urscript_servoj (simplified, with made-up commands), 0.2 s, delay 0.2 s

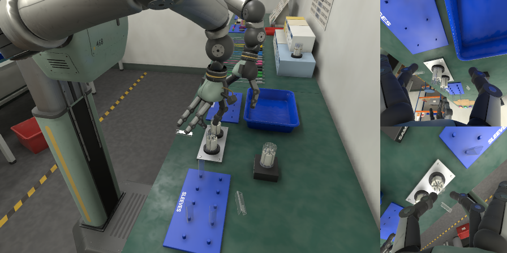R joints 109 10 -115 103 -70 18 -47, 457 -41 130, -8 -10 -99, -67 -73 12, 25, tips 0 -22 145, 23 102 130, 0 20 147, -23 102 130. L joints 96 42 -107 93 -65 22 -59, 529 165 107, -15 -34 -93, 92 -39 0, 105, tips 0 62 145, 23 -102 129, 0 -61 147, -23 -102 129. Torso joints 733. Base. Camera 560 -671 568, -21 79 -58, 97 24 -3
right: servoj([1.9014, 0.1753, -2.0118, 1.8015, -1.2261, 0.3070, -0.8171])
right: rq_move(205)
right: set_thumb([0.000, -0.022, 0.145])
right: set_index([0.023, 0.102, 0.130])
right: set_middle([0.000, 0.020, 0.147])
right: set_ring([-0.023, 0.102, 0.130])
left: servoj([1.6706, 0.7283, -1.8741, 1.6309, -1.1351, 0.3910, -1.0236])
left: rq_move(42)
left: set_thumb([0.000, 0.062, 0.145])
left: set_index([0.023, -0.102, 0.129])
left: set_middle([0.000, -0.061, 0.147])
left: set_ring([-0.023, -0.102, 0.129])
set_torso([0.733])
set_base([0.000, 0.000, 0.0000])

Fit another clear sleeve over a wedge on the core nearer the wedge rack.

right: servoj([1.9071, 0.1816, -2.0175, 1.8118, -1.2242, 0.3059, -0.8504])
right: rq_move(198)
right: set_thumb([0.000, -0.025, 0.145])
right: set_middle([0.000, 0.023, 0.147])
right: set_ring([-0.023, 0.102, 0.129])
left: rq_move(41)
left: set_thumb([0.000, 0.063, 0.145])
set_base([0.000, 0.000, 0.0003])
